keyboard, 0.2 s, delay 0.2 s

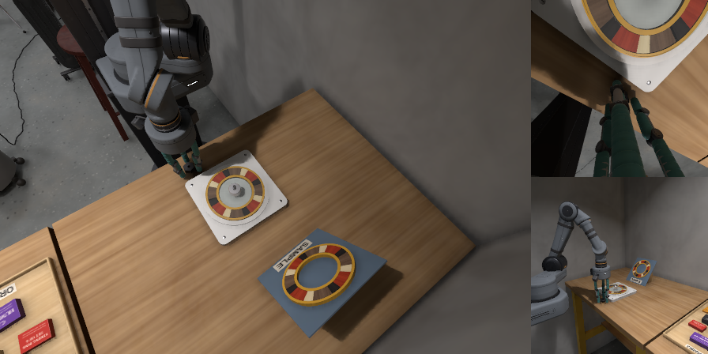R -204 660 374, 0 100 0, 41 0 -91, 41. Base. Camera 681, 2 89 46, 100 -2 0

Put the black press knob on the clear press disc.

> x18
